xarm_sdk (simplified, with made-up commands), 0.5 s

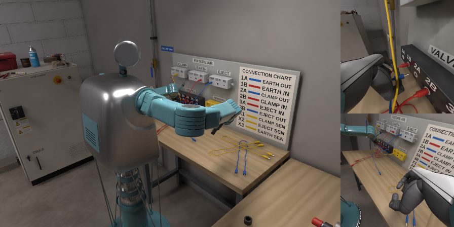R 315 -351 230, -18 39 -90, 91 42 0, 8, tips 17 30 106, 18 63 108, 7 44 74. L 632 273 130, 61 -1 -79, 2 -100 3, 1, tips 17 -35 107, 22 -56 108, 7 -45 62. Base. Camera -460 -1013 790, 56 72 -41, 77 -64 -6
right.set_servo_cartesian([314.8, -351.4, 230.1, -179.8, -25.2, 114.7])
right.set_gripper_position(69)
right.move_thumb(17.1, 30.5, 106.5)
right.move_index(17.7, 62.8, 107.7)
right.move_middle(6.7, 43.7, 73.8)
left.set_servo_cartesian([631.6, 273.5, 130.4, 177.8, -37.4, 2.8])
left.set_gripper_position(7)
left.move_thumb(17.4, -34.7, 106.7)
left.move_index(22.1, -56.2, 108.5)
left.move_middle(6.6, -44.8, 62.4)
base.move(0.0, 0.0, 0.0)

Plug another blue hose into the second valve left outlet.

right.set_servo_cartesian([314.9, -351.4, 230.2, -179.8, -25.3, 114.7])
right.move_thumb(17.1, 30.4, 106.5)
right.move_index(17.7, 62.5, 107.6)
right.move_middle(6.6, 43.8, 73.5)
left.set_servo_cartesian([632.4, 270.4, 124.5, 177.4, -35.0, 1.8])
left.set_gripper_position(0)
left.move_thumb(19.0, -44.9, 101.3)
left.move_index(20.9, -45.6, 101.8)
left.move_middle(6.7, -44.9, 62.3)
